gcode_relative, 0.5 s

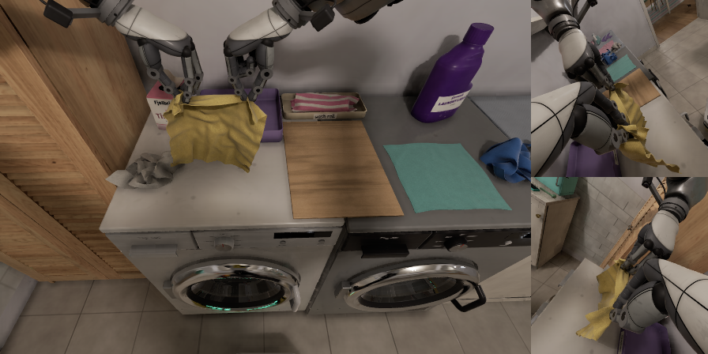R 579 34 279, 1 5 -100, 7 100 5, 0, tips 17 43 133, 18 58 135, 7 48 68, -11 46 60. L 579 165 278, 0 0 -100, -11 99 0, 0, tips 18 -47 132, 25 -60 136, 6 -59 135, -11 -55 132. Base. Head 0 49. Camera 134 1 547, 66 0 -76, 0 -100 0

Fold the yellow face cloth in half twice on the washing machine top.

T1 G91 G1 X1.6 Y-1.1 Z10.6
T2 G91 G1 X1.5 Y-0.9 Z11.0 A0.2 B0.0 C0.3 S0.0
